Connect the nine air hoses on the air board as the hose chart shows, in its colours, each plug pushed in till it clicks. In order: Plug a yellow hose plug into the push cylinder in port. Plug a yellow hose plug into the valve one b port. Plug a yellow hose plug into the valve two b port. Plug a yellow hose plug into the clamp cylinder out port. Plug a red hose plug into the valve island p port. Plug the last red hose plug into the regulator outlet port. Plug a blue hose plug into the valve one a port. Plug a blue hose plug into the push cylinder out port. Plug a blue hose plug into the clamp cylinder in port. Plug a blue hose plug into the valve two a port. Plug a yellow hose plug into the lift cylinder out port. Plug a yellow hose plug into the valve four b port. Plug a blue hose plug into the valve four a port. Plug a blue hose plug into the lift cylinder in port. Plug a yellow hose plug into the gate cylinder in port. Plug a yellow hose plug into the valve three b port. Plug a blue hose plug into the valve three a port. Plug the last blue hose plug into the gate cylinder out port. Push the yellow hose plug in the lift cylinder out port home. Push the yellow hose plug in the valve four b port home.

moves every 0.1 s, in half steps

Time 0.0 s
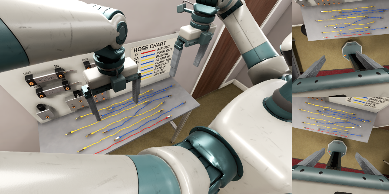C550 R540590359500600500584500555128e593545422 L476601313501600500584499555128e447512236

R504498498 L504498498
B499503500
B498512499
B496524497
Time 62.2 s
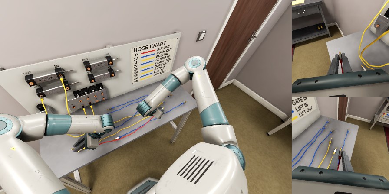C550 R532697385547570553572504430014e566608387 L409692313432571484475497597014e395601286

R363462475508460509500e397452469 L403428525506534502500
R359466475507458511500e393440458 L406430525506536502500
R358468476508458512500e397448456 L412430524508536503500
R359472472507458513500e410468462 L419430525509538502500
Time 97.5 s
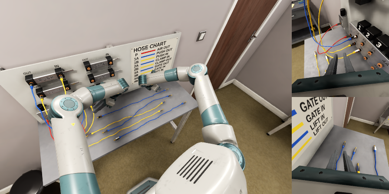C550 R537705446553571547566500425023e575620390 L422692374432571481474501597023e427611315

R615536558498530499500 L518618535503462500500
R604534555500524500500 L513610528503466500500
R582526542500518500500 L505582519502476501500
R558516531e506516502 L500550513502486501500
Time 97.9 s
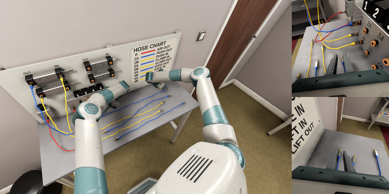C550 R553711456559571539555499417023e581626390 L425709379437571469456501590023e440630323

R530506517e499512502 L495522506
Re494504501
R503498500503500500500 L497502498501500498500
hold
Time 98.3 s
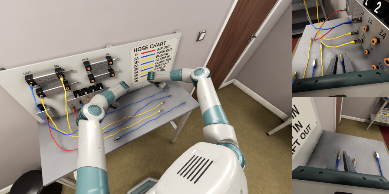C550 R556711457559571538554500416023e582626390 L424711380437571468455500589023e442634324

hold
hold
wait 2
R497496495 L497498495
L495498493
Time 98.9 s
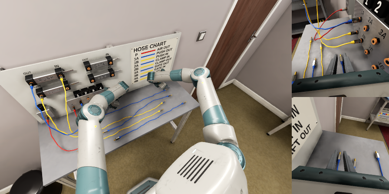C550 R556711457560570539555500416023e582626390 L424711380437571468455500589023e442634324

R497496495
hold
hold
hold
R497506498500502500500 L501510498500496500500
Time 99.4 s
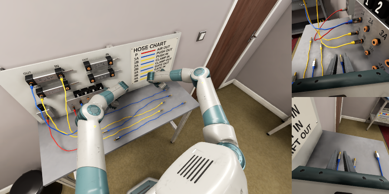C550 R556711457560570539554500416023e581626390 L424711379437571468455500589023e441634324

R495518496500504500500 L503522500500490500500
R494530495500504500500 L503534500500490500500
R494536495500504500500 L501540498502492501500
R495534496 L501536496502494501500
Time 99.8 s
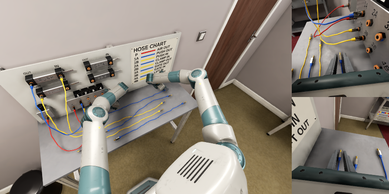C550 R555717457560570537552500415023e579629391 L424717380439571465450500587023e445639325

R498528496 L499532494
R500516497 L499520494
R500508497
hold
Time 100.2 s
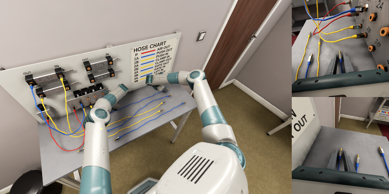C550 R555719457561570537552500415023e578631391 L424719380439571464449500586023e447642326

hold
hold
R500502497500500500477 L500504497500502500477
hold
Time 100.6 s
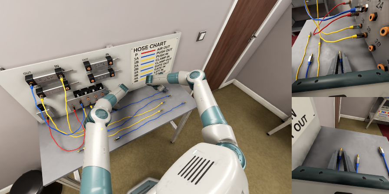C550 R555719457561570537552500415015e577631391 L424719380439570464449500586015e447643326

L500504497
L500504497501500498500
R498500499 L500502497
R497488498 L501490498
R494472498 L504472498501502498500
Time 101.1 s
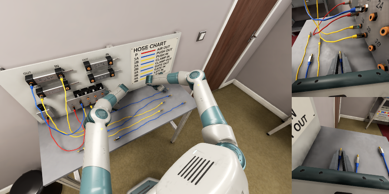C550 R555719457561570537552500415014e577631391 L424719380439571464449500586014e447642326

R488446503500498500500 L508446493503506500500
R481426508500496500500 L511424486504512501500
R470418512500492500500 L511414473504518501500
R458422515500490500500 L510416465504522501500
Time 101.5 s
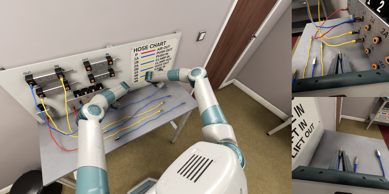C550 R552710458560571538554500416014e578626390 L426710379436571470455497589014e440632324

R457438512500488500500 L504432463502522501500
R463456508501490498500 L502450466502518501500
R476474504501492498500 L500470477
R489486501
